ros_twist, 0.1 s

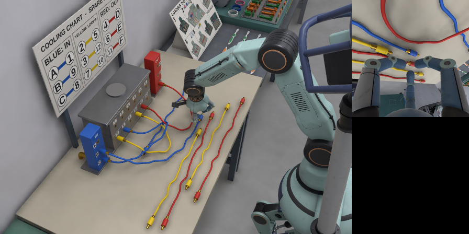R 454 -108 930, 2 -34 -94, 7 -94 34, 20, tips 0 -18 133, 15 9 133, -16 9 132. Base. Camera 89 896 2014, 30 -63 -72, -91 -42 -1

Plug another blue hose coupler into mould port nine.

twist: {linear: {x: 0.003, y: 0.002, z: -0.003}, angular: {x: 0.07, y: -0.01, z: -0.04}}
gripper: {position: 0.020}
thumb: {thumb_x: 0.000, thumb_y: 0.000, thumb_z: 0.000}
index: {index_x: 0.000, index_y: 0.000, index_z: 0.000}
middle: {middle_x: 0.000, middle_y: 0.000, middle_z: 0.000}
cmd_vel: {linear: {x: 0.000, y: 0.000}, angular: {z: 0.00}}
